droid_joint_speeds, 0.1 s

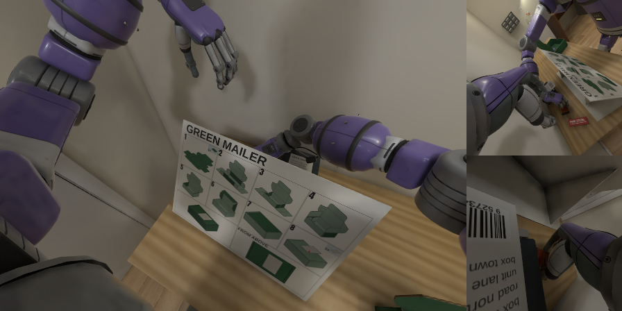R joints 103 10 -107 64 131 -51 -111, 497 93 815, 23 25 -94, -73 68 0, 29, tips 14 16 124, 14 76 125, 7 45 63, -10 43 56. L joints 96 54 -32 99 113 -105 -52, 444 227 1143, 14 -3 -99, 18 98 0, 62, tips 15 -8 124, 21 -85 126, 4 -85 125, -13 -86 121. Torso joints 429. Base. Head 25 52. Camera 155 32 1304, 56 26 -79, 42 -91 0

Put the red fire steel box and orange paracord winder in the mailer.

[0.06, 0.03, 0.02, 0.09, -0.02, -0.01, 0.07, 0.85, 0.000, 0.000, 0.000, 0.000, 0.000, 0.000, 0.000, 0.000, 0.000, 0.000, 0.000, 0.000, 0.00, 0.00, 0.00, 0.00, 0.00, 0.00, 0.00, 0.35, 0.000, 0.000, 0.000, 0.000, 0.000, 0.000, 0.000, 0.000, 0.000, 0.000, 0.000, 0.000, 0.000, 0.000, 0.000, 0.00, 0.00, 0.00]
